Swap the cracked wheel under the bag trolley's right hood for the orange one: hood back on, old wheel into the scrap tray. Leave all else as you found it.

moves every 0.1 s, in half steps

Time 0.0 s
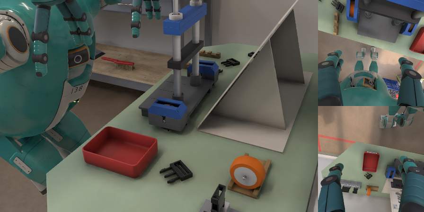C530 R457549395500600500528500596126t500425646i512574647m488574647e403523355 L491555456500600499472499404126t500575645i512426647m488426647e520530517

Rt500501500i500499500m500499500 Lt500499500i500501500m500501500
R510508502500490500500t500509500i500491500m500491500 L500508498498492500500t500491500i500509500m500509500e501496506
R528520504500476500500t500512500i500488500m500488500 L503520496494480499500t500488500i500512500m500512500e503488521
R547536510500458498500t500511500i500489500m500489500 L503534492490468496500t500489500i500511500m500511500e503478533
R561546512501442496500t500508499i500490499m500490499 L504544490487458496500t500492500i500511500m500511500e502476537
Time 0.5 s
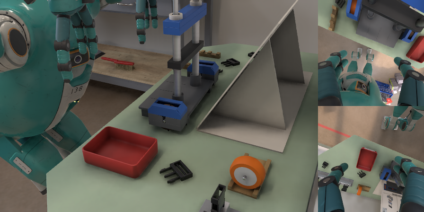C530 R464555396500600500505500600106t500437646i512561647m488561647e402518358 L492560455503600495490495401107t500563646i512439647m488439647e521528521

R567552513501434496500t500507500i500496500m500496500 L506548489485452495500t500493500i500511500m500511500e500474536
R571556514503432496500t500506500i500496500m500496500 L506552489485448495500t500494500i500511500m500511500e502488527
R573556514503432496500t500498500i500498500m500498500 L504552488485448495500t500494500i500511500m500511500e504504513
R573556514503432496500t500506502i500490501m500490501 L504552488485448495500t500494500i500511500m500511500
R573556514501432494500t500502500i500498500m500498500 L504550488485448495500t500493500i500511500m500511500
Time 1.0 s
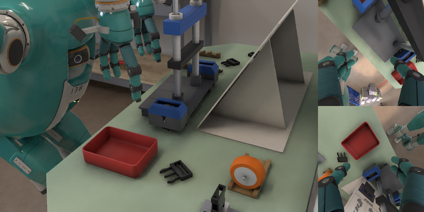C530 R483570400501600502445499583092t500444647i512552647m488552647e413505367 L494574451513598484537480409081t500553646i512455647m488455647e521526526

R571554514501434494500t500505500i500497500m500497500 L504548487485450495500t500492500i500511500m500511500
R565548511503438496500t500514499i500490500m500490500e563506510 L502542488486456498500t500491500i500512500m500512500
R557544509503446496500t500501500i500499500m500499500e559520501 L502538490488464498500t500491500i500512500m500512500
R543536507503460496500t500496499i500504499m500504499e543520499 L501530492490472496500t500491500i500512500m500512500
R527522506501474496500e527514498 L499520496494482497500t500491500i500513500m500513500
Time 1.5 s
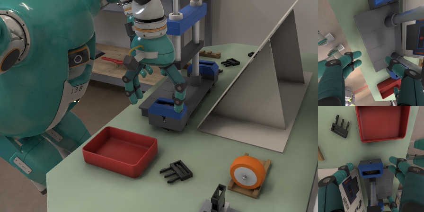C530 R498582402501600504412499548087t500447646i512551647m488551647e429506371 L495584448522595480565470430052t500541646i512472647m488472647e522529524

R513510504501488496500e512510498 L498510498496490499500t500489500i500513500m500513500
R504504503500496498500i500502500m500502500 Lt500488500i500513500m500513500
Lt500487499i500506499m500506499
Lt500487499i500505499m500505499
Lt500487500
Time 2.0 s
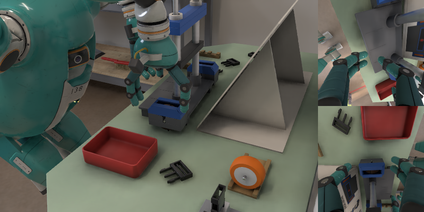C530 R499583403503600504411500545092t500445645i512554647m488554647e431507370 L495585448523595479567469432020t500523645i512485646m488485646e522530524

Lt500498499i500503499m500503499
Lt500492496i500509497m500509497
Lt500498499i500501500m500501500
Lt500489497i500505498m500505498
Lt500483494i500509496m500509496
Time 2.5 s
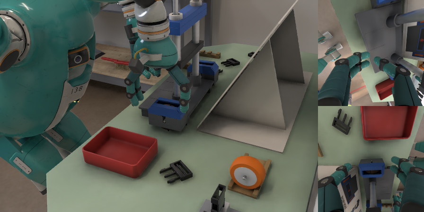C530 R499583403503600504411500545092t500445645i512554647m488554647e431507370 L495585448523595479566469432004t500512643i512491645m488491645e522530524

Lt500500502i500497502m500497502
R504506511 L509506495t500502501i500499501m500499501
R512516526498500502500e527504508 L525514486t500509504i500492503m500492503
R517524535e537510510 L537522482t500504502
R517530535e537512510 L542524480t500503502
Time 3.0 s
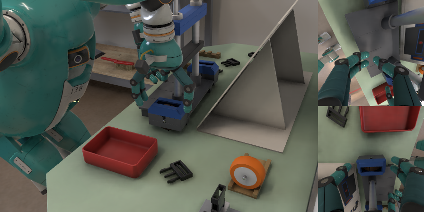C530 R502587408502600503411500545092t500445645i512554647m488554647e436508372 L501589445523595479567469432009t500514645i512488646m488488646e523532524

R512528528e529512507 L533524485
R505524517500500500500e520514501 L520520489
R501516508e511512498 L511520494500498500500
L507518497
R500502500500500500500 L504512499
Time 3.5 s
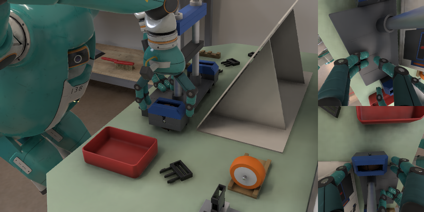C530 R503591412502600503411500545092t500445645i512554647m488554647e441511373 L505593443523595479567469432009t500515645i512488645m488488645e523536523

Li500499501m500499501
Rt500507500i500495500m500495500 L504510501m500498502
Rt500514500i500488500m500488500 Li500498502
Rt500512500i500488500m500488500 Lm500496503
Rt500497500i500488500m500488500 Li500496503m500495503
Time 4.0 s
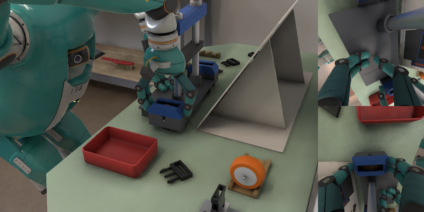C530 R503591412502600503411500545076t500452646i512545647m488545647e441511373 L505593443523595479567469432008t500515645i512489645m488490645e524536523

Rt500502500i500499500m500499500 Li500495503
Rt500514500i500492500m500492500 Lm500494503
R502500498t500526497i500487499m500486499 Li500494503m500493503
Rt500526497i500485499m500485499 L502510500
Rt500529495i500479497m500479497 Li500493503m500492503
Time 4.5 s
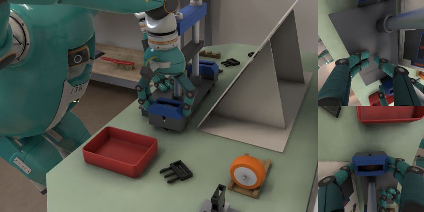C530 R503591412502600503411500545074t500453646i512544647m488544647e441511373 L505593443523595479567469433008t500515645i512489646m488489646e524536523

Ri500478497m500478497
Li500493503m500491503
Li500492503
Lm500491503
R500498500 Li500492503m500490503
R500494500 Li500492503
R498490500 Li500491503
R498484500 Lm500490504
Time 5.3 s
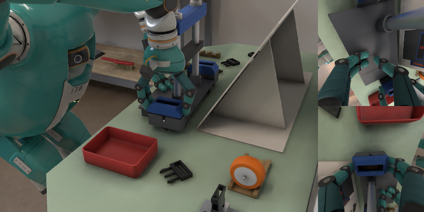C530 R503590412502600503411500545073t500453645i512544647m488544647e440511373 L505593443523595479567469433010t500515645i512488646m488488646e523536523

R498480500
R500478500
R502478500 Li500491503m500489503
R502486500
hold
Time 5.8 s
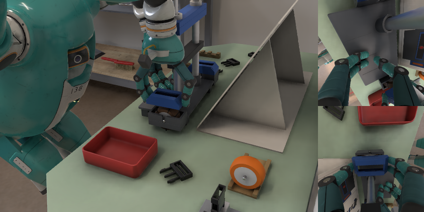C530 R502585412502600503411500545073t500453645i512544647m488544647e439510373 L505593443523595479567469433010t500515645i512487646m488487646e524536523

Li500491503
hold
Lm500489504
hold
Li500490503
hold
hold
R502500498 Lm500489504
hold
Lm500488504
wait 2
R508502489
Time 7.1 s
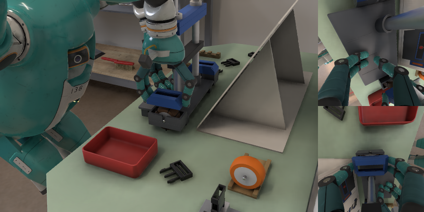C530 R503585412501600503411500545073t500453645i512544647m488544647e439510373 L505593442523595479567469433011t500515645i512487647m488487647e524536523

R519502471
R533502449
R544502430
R547506423
R549510423
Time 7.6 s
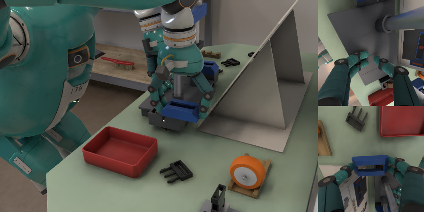C530 R512586397501600503411500545073t500453645i512544647m488544647e441513372 L505593442523595479567469433011t500515645i512487647m488487647e524536523

R541526436e525532494
R528550454e522536491
R514560474500500500500e515528494
R506556491
R500544498 Lm500487503
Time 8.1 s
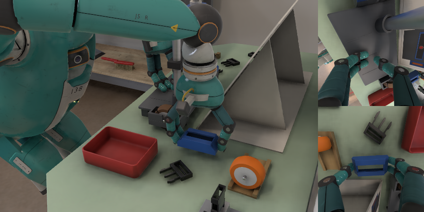C530 R518598386500600503410499545073t500453645i512544647m488544647e447520371 L505593442523595479567469433011t500515645i512487647m488487647e524536523

R500532500t500526496i500479497m500479497
R500518498t500513499i500490499m500490499
Rt500499500i500500501m500500501
Rt500498500i500502500m500502500 Lm500488504
Rt500498500i500503500m500503500
